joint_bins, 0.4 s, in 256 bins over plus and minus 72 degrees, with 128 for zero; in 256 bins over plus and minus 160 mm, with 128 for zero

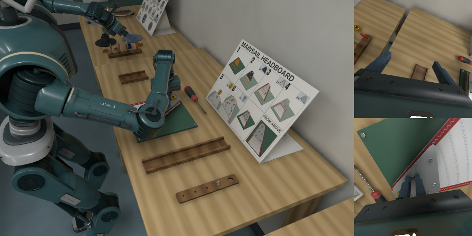R joints 61 17 -65 88 -118 102 157, 470 -47 891, -1 2 -100, -100 9 1, 13. L joints 62 89 -63 134 -129 65 62, 446 365 1030, 70 11 -71, 15 -99 0, 110. Torso joints 405. Base. Camera 168 -885 1541, 30 71 -63, 92 -39 0

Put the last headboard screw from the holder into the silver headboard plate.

129 129 129 129 129 129 127 57 128 128 128 128 128 128 128 254 128 128 128 128
